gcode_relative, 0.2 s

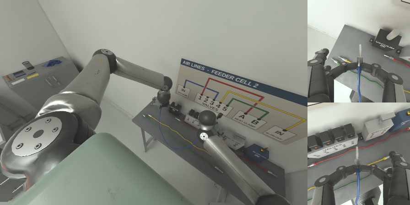R 580 -46 189, 41 -25 -88, -33 -94 12, 7, tips 0 -15 130, 23 78 145, 0 9 132, -23 79 144. L 585 314 189, 41 26 -88, 34 -93 -12, 7, tips 0 15 130, 23 -77 146, 0 -10 132, -23 -77 145. Base. Camera 120 49 805, 54 40 -74, 59 -81 0

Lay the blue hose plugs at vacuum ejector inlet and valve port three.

T1 G91 G1 X-2.0 Y23.8 Z4.3 A0.3 B1.0 C6.9 S0.0
T2 G91 G1 X-2.2 Y-24.8 Z4.8 A-0.8 B0.4 C-7.8 S0.0
T2 M100 (middle) 0.0 0.0 -0.5
